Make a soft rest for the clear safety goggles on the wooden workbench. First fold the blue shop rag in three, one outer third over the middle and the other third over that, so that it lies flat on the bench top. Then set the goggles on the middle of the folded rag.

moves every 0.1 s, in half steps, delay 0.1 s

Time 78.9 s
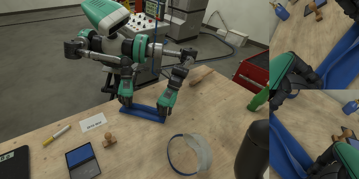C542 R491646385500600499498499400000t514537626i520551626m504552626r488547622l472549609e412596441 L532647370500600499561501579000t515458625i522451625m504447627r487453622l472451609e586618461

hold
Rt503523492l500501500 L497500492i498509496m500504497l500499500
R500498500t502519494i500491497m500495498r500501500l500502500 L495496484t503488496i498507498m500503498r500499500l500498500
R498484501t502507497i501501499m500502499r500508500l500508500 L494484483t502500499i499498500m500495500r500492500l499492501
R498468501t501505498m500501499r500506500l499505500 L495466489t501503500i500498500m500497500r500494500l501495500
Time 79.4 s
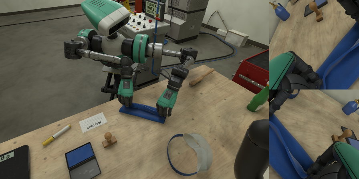C542 R491646385500600499498499400000t514537626i520551626m504552626r488547622l472549609e412596441 L532647369500600499561501579000t514456624i522450625m504450626r487453622l472451609e585617459

R495448503t501499498i500509500m500506499r500508500l500507500 L499448494t501509500i500490501m500492500r500490500l500493500
R493436507t501504498i500505499m500501499r500502500l501502500 L504436495t501503501i500498500m500498500r500498500l501498499
R483430515t501498498i500509497m500506500r500506500l501506500 L512434485t501507501i499494500m500494500r500494500l500495499
R476438522t501491499i500513496m500509500r500509500l500509500 L517440475t501510500i499491499m500491500r500491500l500491500
R480460517t501484499i500517498m500514500r500514500l500514500 L513462480t500515500i499485500m500486500r500486500l500486500
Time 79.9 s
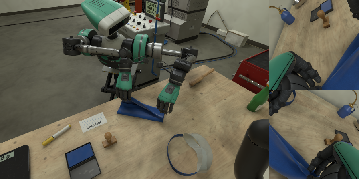C542 R489632387500600499498499400008t515536624i521560624m504558625r488558622l473559609e409589443 L533633365500600499561501579007t515464625i521443626m504442626r487442622l472441609e583612454

Rt500482500i500515501m500515500r500516500l498517500 L505484490t500517500i500483500m500483500r500484500l500482500
Rt499483501i500513503m500516500r500517500l500516500 L502498499t500517500i500484500m500484500r500483500l500485500
Rr500512500l501512500 Lm500489500l501490500
Ll500494500
Rm500502500 Li500498500l500496500
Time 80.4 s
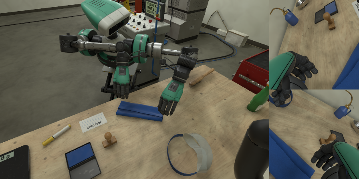C542 R487629388500600499498499400053t515513624i521581626m504580625r488581622l472583610e408588444 L534630363500600499561501579052t515487625i521420626m504420626r487419622l473419609e583611452

hold
R499504498t500506500i500497500m500497500r500497500l500499500
R496526486497492499500i500495500m500495500r500495500l500496500
R491552475494484499500i500495500r500495500
R490564473493482500500t500504500i500494500m500495500r500495500l500497500
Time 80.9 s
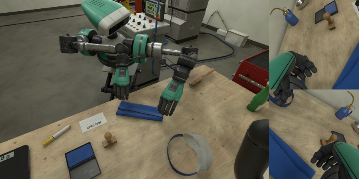C542 R486634386500600498503498400045t515517624i521577626m504577625r488577622l473580609e406590443 L534630363500600499561501579054t515488625i521419626m504419626r487418622l472416609e583611452

R491562478493486500500t500501500i500499500m501500500r500496500l500495500
R496552486496492500500t501507499i500496499m500499500l500495500
R499542494499496498500t500502500i500498500m500498500l500498500
R500534500t500504500i500496500m500498500l500499500e493528493
R498530501t500499500i500499500e493530493
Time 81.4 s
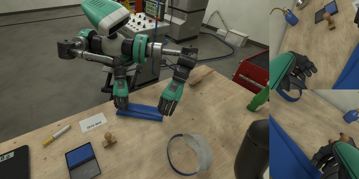C542 R485646382500600495510495401036t515522624i521572625m504574625r488573622l473576610e403597441 L534630363500600499561501579054t515488625i521419626m504419626r487418622l472416609e583611452

R498524501t500499500m500499500e496530493
R498514501t500501500i500498500m500498500r500497500l500498500e495522496
R499508506t500503500m500496500r500496500l500496500
R500504507t500504500m500499500r500495500l500494500
R501500509t501510498i500495499m500498499r500495500l500495500
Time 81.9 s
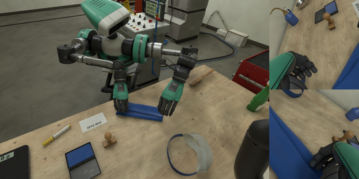C542 R485650383501600495510495401031t515524624i521569625m504571625r488570622l473572609e402602440 L534630363500600499561501579054t515488625i521419626m504419626r487418622l472416609e583611452

R501500509t501515496i500492498m500497499r500496500l500496500
R499500510t501514496i500492498m500496499r500497500l500497500
R498500508m500496500r500497500l500497500
R498498508t500505499i500497500m500497500
R498498508i500497500m500497500r500497500l500498500
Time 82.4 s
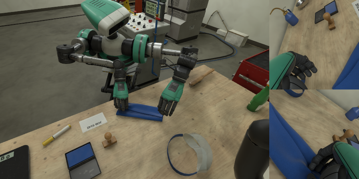C542 R485650385501600495510495401009t516540620i521561623m504566624r488564622l473566610e401601440 L534630363500600499561501579054t515488625i521419626m504419626r487418622l472416609e583611452

R499498510t500503500i500497500l500497500
R498498508t500503500i500496500m500497500r500497500l500497500
R499498506t500503500m500497500r500497500l500497500
Rt500504499i500496499m500497500r500497500l500497500
R499492498t500505498i499495498m500497499r500497500l500497500
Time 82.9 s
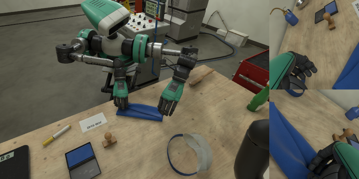C542 R485650387501600495510495401004t516542621i521559624m504562624r488560622l472562610e400601440 L534630363500600499561501579054t515488625i521419626m504419626r487418622l472416609e583611452

R499486494t500505498
R498482485m500498500
R496484479
R494490475i500494498r500499500l500499500
R494498475t501506499m500499500
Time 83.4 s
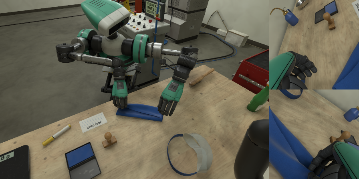C542 R484647383501600495510495401002t516543621i520559624m504559624r488558622l472560610e401600440 L534630363500600499561501579054t515488625i521419626m504419626r487418622l472416609e583611452

R497502483
R499500494498500501500i500493498r500499500l500499500
Rt500506498i500492498m500498500r500498500l500498500
hold
Rt500507498i500491498
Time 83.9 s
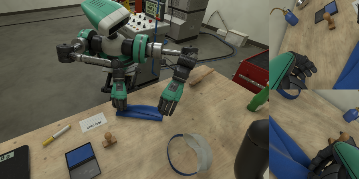C542 R483647381500600494510494401000t516543622i521558625m504557624r488555622l472557610e401600440 L534630363500600499561501579054t515488625i521419626m504419626r487418622l472416609e583611452

R500500500m500498499r500499500l500499500
Rt500505498i499494498m500501500r500501500l500501500
Rt500493501i499504500m500508501r499510501l499509501
Rt499479502i500514500m500516501r500515500l499516500
Rt499475502i500517500m500516501r500518500l501515500
Rm500511500l501512499
Ri500506500m500505500r500508500l501508499
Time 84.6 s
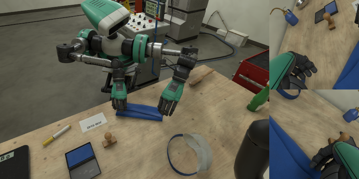C542 R483647380500600494510494401036t515522624i521573625m504573625r487572622l472573610e401600440 L534630363500600499561501579054t515488625i521419626m504419626r487418622l472416609e583611452

hold
hold
R500490500t500498500i500502500m500502500r500502499l500503500 L508494490498506497500t500502500i500498500m500498500r500498500l500498500
R500476500l500502500 L522484472491514494500
R501458502i500502500 L541474453485524488500t500505500i500495500m500495500r500495500l500496500
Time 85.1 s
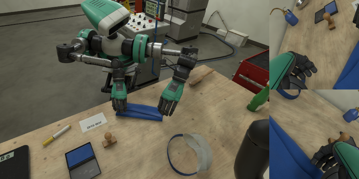C542 R483647380500600494510494401045t514517624i521576625m504576625r487577622l473579609e401600440 L534629362500600499562501579055t515488625i521418626m504418626r487418622l472415609e583611452

R501446502r500501500 L555468437481530484500
R494436506 L563470428478534483500t500504500i500496500m500495500r500495500l500496499e477476460
R482432513e485458514 L566478421478534483500t500503500e470478453
R477446517e480456517 L568492420479532482500i500498500
R486470511e490470511 L566500421481530484500l501500500
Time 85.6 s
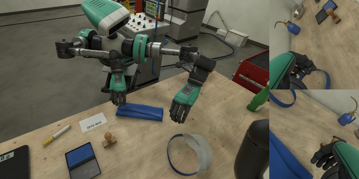C542 R482633382500600494510494401047t514516624i521578625m504578625r487579621l473581609e401594442 L548623346510598482580503560066t515494625i521413626m504412626r487411622l472410609e577605443

L564514425482526486500l501500500
L559522432483522487500
L548532449486516490500
L531538467491510494500
L517532482
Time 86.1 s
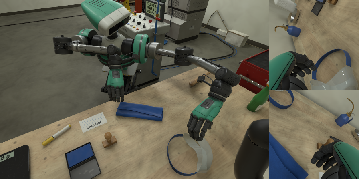C542 R480630383500600494510494401048t514516624i521578625m504578625r487579621l473581609e399590443 L563627327514593466591501541068t515495625i521412626m504411626r487411622l473409608e565601430

L507516493
hold
hold
hold
hold
R524520497500498500500t501501500r500496500l500497500
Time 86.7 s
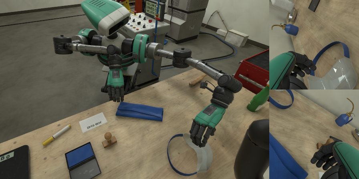C542 R480630383500600494510494401048t514516624i521578625m504578625r487579621l473581609e399590443 L565631325515592464592501539068t515495625i521412626m504411626r487411622l473409608e563602427

R546540495500496500500t501505500i500497500m500499500r500494500l500494500
R553554495500494500500t500502500i500498500m500498500r500499500l500498500
R542552495t500504500i500495500m500496500r500497500l500497500
R524548497m500496500
R510544501t500503500i500498500m499500500
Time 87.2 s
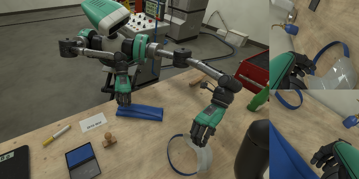C542 R490640382500600495513495401040t515519624i521574625m504575625r487574621l472576609e408595441 L566631325515592464592501540068t515495625i521412626m504411626r487411622l473409608e563602427

R503538501t500500501i500499500m500499500
R500534500t500503500i500498500
R500524500t501509498i500494499m500497499
R497518502t500503500i500497500m500496500r500497500l500497500e492520495
R496510505t500501500i500498500
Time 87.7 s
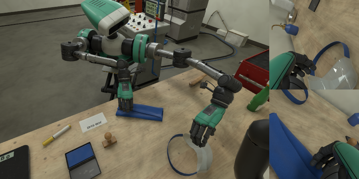C542 R491649382500600494513494401030t516526623i521569625m504572624r487573621l472575609e407599440 L565631325515592464592501539068t515495625i521412626m504411626r487411622l473409608e563603427

R497506507t499501501i500497501m500497501r500496500l500495500
R500500507t499503500i500496500m500496500r500496500l500495500
R499500510i500495500m500495500r500496500l500495500
R499500510t500504500i500495500m500495500r500496500l500495500
R499500510i500495500m500496500r500496500l500495500
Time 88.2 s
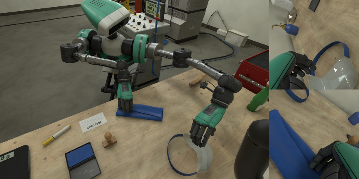C542 R490650383501600494513494401023t515528624i521565625m504567625r487567621l472568609e406600440 L565631325515592464592501540068t515495625i521412626m504411626r487411622l473409608e563603427

R498500508t500503500i500494500m500495500r500496500l500495500
R499498510t500503500i500494500m500495500r500496500l500495500
R499498510t500504500i500494500m500495500r500496500l500495500
R499498510i500494499m500495500r500496500l500495500
Rt500504500i500493499m500495500r500495500l500495500
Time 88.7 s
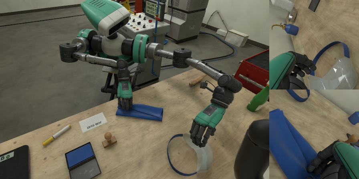C542 R490650385500600494513494401010t515533624i521557626m504559625r487560621l472560609e405599440 L565631325515592464592501540068t515495625i521412626m504411626r487411622l473409608e563603427

R498498501t500504500i500494500m500495500r500495500l500495500
R499492498t500504500i500495500m500495500r500495500l500495500
R499482494t500506500i500494499m500495500r500495500l501495500
R496476486t500507499m500494499r500495500l501495500
R494474475t500504499i500497499m500496499r500495500
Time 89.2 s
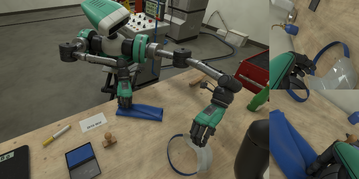C542 R490648386500600494513494401002t515535625i521551626m504552626r487553622l472552609e405599440 L565631325515592464592501540068t515495625i521412626m504411626r487411622l473409608e563603427

R494484464t501511497i499493498r500496500
R493496459t501517494i499489496m501496498
R496510467t502521492i498487495m501495497
R496518479t502522492
R499520494
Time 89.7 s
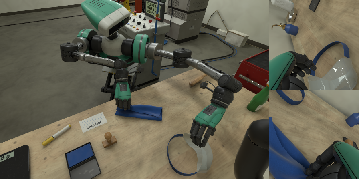C542 R488646377500600495513495401000t515536625i521550625m504550625r487547622l473549609e407600440 L565631325515592464592501540068t515495625i521412626m504411626r487411622l473409608e563603427

R499518506
R499512510
R499508506t502521493
R500504500t502515494i500493497m500499498r500503500l499504500
R501502494t501509497i500499499m500501499r500505500l499505500
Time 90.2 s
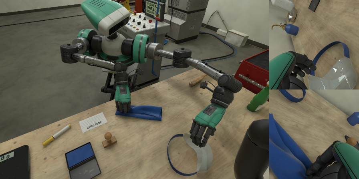C542 R488650377501600494513494401000t515536625i521550626m504550625r487547622l473549609e407601440 L565631325515592464592501540068t515495625i521412626m504411626r487411622l473409608e563603427

R503502489t500498499i500507499m500509500r500513501l500512500
R503502486t500504500i500506500m500504501r500505500l500505500
R502502485t501498500i500513500m500509501r500507500l499508500
R500500486t501499500i500506500m500502500r500502500l500503500
R501498490t501492499i500507500m500507500r500508500l500508500
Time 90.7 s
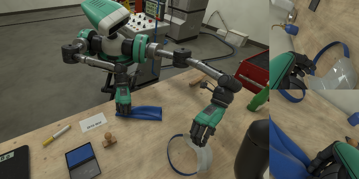C542 R489650375500600494513494401006t514536625i521557625m504557626r487557622l472559609e408601439 L565631325515592464592501540068t515495625i521412626m504411626r487411622l473409608e563603427

R500496496t501497499i500499500m500501500r500502500l501502500
R500486500t500492499i500505500m500506500r500506500l501506500
R501470502t500495500i500502500m500502500r500502500l500503500
R501446502t500489500i500508500m500508500r500508500l500508500
R498428504t500497500i500503500m500503500r500503500l500503500
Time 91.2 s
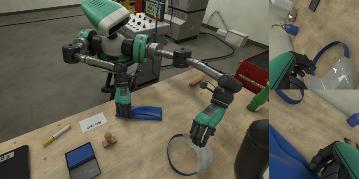C542 R489646374500600494513494401023t515527624i521565625m504565626r487565622l472567609e409599440 L565631325515592464592501540068t515495625i521412626m504411626r487411622l473409608e563603427

R483418518t500495501i500507500m500507500r500507500l500507500
R469422529t500493501i500509500m500509500r500509500l500509500
R474448526
R487478513t500496500
R499498503
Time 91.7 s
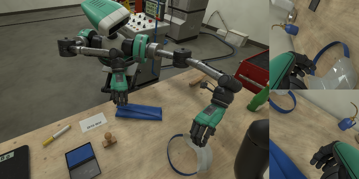C542 R484630378501600494513494401045t515517625i521576626m504577626r487577622l472579609e404592442 L565631325515592464592501539068t515495625i521412626m504411626r487411622l473409608e563603427

hold
hold
R492500521503498501500m500499500 L482484521504494502500r500503500l500502501
R487500543t500501500i500499500r500499500l500499500 L463472542507488507500t500496500i500502500m500501500r500506500l500505501
R482498558503498501500 L445466563509482511500t500499500i500501500m500502500r500502500l500504501
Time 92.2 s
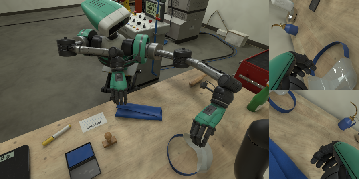C542 R484630380500600495514495401046t515517625i521577626m504577626r487578622l472579609e401592442 L563629327515593466591501542068t515495625i521412626m504412626r487412622l473410609e568603432

R482498561503496501500r500498500l500498500 L435472574512480511500t500497500i500504500m500505500r500505500l500504500
R480498559t500501500i500499500m500499500 L424486575513476513500t500497500i500504500m500505500r500504500l500503500
R481500557504498500500r500498500 L417502575514476515500i500504500m500505500r500505500l500503500
R482502558506498501500t500506499i500497499m500498499l500499500 L413514576515476517500t500497500i500504500m500505500r500503500l500503500
R484502557506496501500t500502500i500498500m500498500l500499500 L414516577515476517500t500496500i500505500m500505500r500504500l500503500
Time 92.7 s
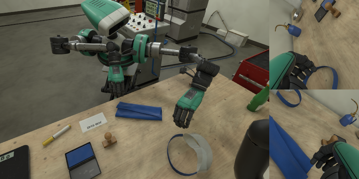C542 R479630395501600497516497401043t515518625i521576625m504575626r487575622l472578609e392590445 L545626346510597477581505559058t515490625i521417626m504418626r487419622l473417610e579607446

R485500552t500505500i500497500m500498500 L414518577514476515500i500505500m500505500l500503500
R487498543503498501500t500499500i500500501m500499500 L414520577514476515500t500496500i500505500m500505500r500504500l500503500
R491498527503498501500 L415524575514476515500t500496500i500504500l500503500
Ri500501500 L419532570514478515500t500496500i500504500r500502500l500503500
L433546556512482511500t500495500m500501500
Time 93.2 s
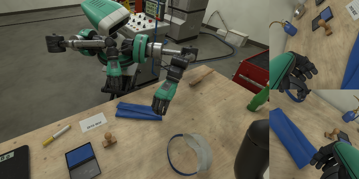C542 R476630406500600499518499402038t515521624i521574626m504573625r487575622l472577609e388589446 L524632366502599490565507575045t515485625i521424626m504425626r487424622l473422610e584613454

L452558540508486509500t500497499i500503499m500502499r500501500
L473562524506492506500t500492499i500505499m500503499
L487554510t500499500i500499500m501500500
L498534504m500499500
hold
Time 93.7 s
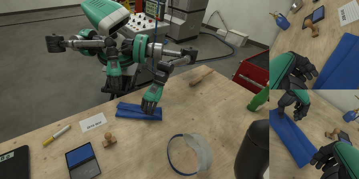C542 R476630406500600500518500402039t515520624i521574626m504573625r487575622l472577609e388589446 L515644373497600495558506581035t515478624i521429625m504427625r487425622l473424610e585616457

hold
hold
hold
L500512500
L502522499
L502526499
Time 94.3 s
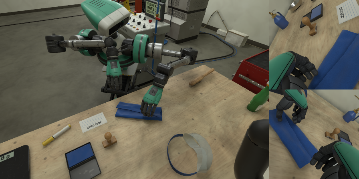C542 R476630406500600500518500402039t515520624i521574626m504573625r487575622l472577609e388589446 L515647373497600495559506581039t515480624i521426625m504426625r487425622l473424610e585617457

L500518500t500497500i500503500m500502500r500503500l500501500
L503512505i500501500m501500500r500506500l500505500
L505504508t500491499i500504500m500502500l500506500
L505500508t501485497i500507499m500504500r500504500
L505500508t501484496i500509498m500505499l500503500
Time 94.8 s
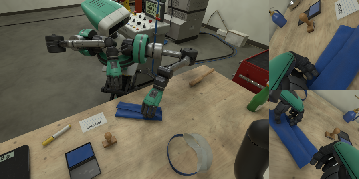C542 R476630406500600500518500402039t515520624i521574626m504573625r487575622l472577609e388589446 L516651374497600495558506581027t515472624i521430625m504428625r487431622l473429610e585618459

L507500507t501487496i500508498m500505499r500503500l500503500
L507500507i500505499m500504499r500504500l500504500
L506498506i500503500m500504500
L504498507t500497500i500503500r500503500l500503500
L505498508m500502500r500502500l500503500
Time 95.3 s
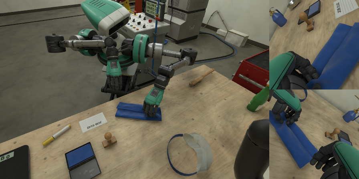C542 R476630406500600500518500402039t515520624i521574626m504573625r487575622l472577609e388589446 L517651376497600495559506581007t516459620i521439624m504435624r487436622l473434610e586620461

L505500508t500497500i500503500m500502500r500503500
Lt500496499i500504499m500503499r500503500l500503500
L499498503m500503500
L500488504t500496499i500505499m500503500r500502500l500502500
L501476509
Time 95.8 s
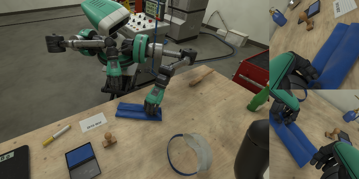C542 R476630406500600500518500402039t515520624i521574626m504573625r487575622l472577609e388589446 L518650377497600495559506581004t517458621i521440624m504438624r487440622l472438610e586621463

L503464520t500495499r500502500l500502500e505494508
L505460530t500494498i499506498m500502499e503500517
L506468543m500503499r500502500
L507478552t500494498l500501500
L506500555
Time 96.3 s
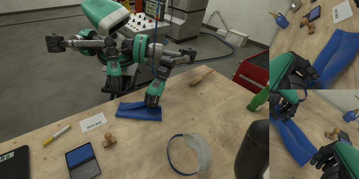C542 R476630406500600500518500402039t515520624i521574626m504573625r487575622l472577609e388589446 L519642386497600495558506581003t516458621i520440624m504440624r488442622l472440610e587623468

L506514551
L505524539i500507498
L505526527
L502518515l500501500
Lt500493498r500501500
